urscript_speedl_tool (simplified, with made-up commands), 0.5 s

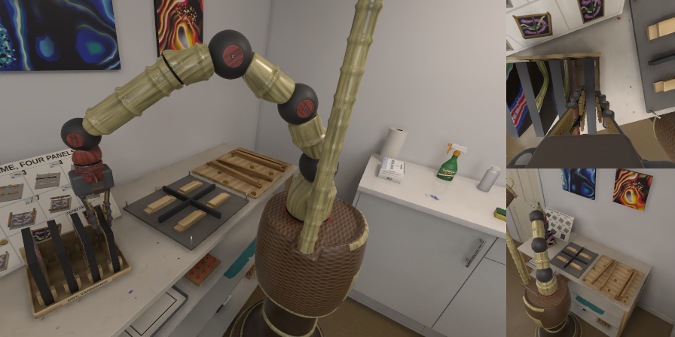R -401 510 568, 0 100 0, 72 0 69, 17. Base. Camera 1515, 5 45 89, 99 -10 0

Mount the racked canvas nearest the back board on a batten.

speedl(in_tool([0.000, 0.005, -0.157, 0.00, 0.00, 0.01]), a=5)
rq_move(238)
set_base([0.000, 0.000, 0.000])
